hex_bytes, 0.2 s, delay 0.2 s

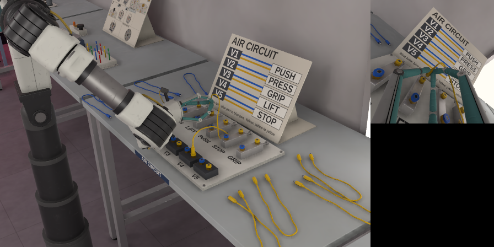R 33 815 1638, 81 14 56, 58 -15 -80, 5, tips 0 -12 198, 5 5 197, -4 5 197. Base. Camera 902, -3 48 88, 100 7 0

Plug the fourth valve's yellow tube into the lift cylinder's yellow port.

7D97FE81F7FD7FC810EEB800800800800800800800800800800800800
